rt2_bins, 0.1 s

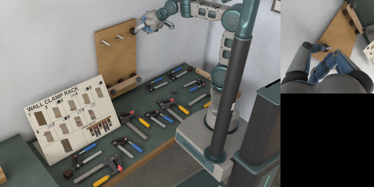R 640 43 444, 71 21 -67, -21 97 8, 38, tips 0 -24 157, -23 0 95, 0 33 158, 16 0 124. Base. Camera -532 855 1119, 65 -45 -61, -57 -82 0

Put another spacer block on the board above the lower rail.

0 122 116 122 128 128 119 195 128 128 128 128 128 128 128 128 128 128 128 128 128 128 128
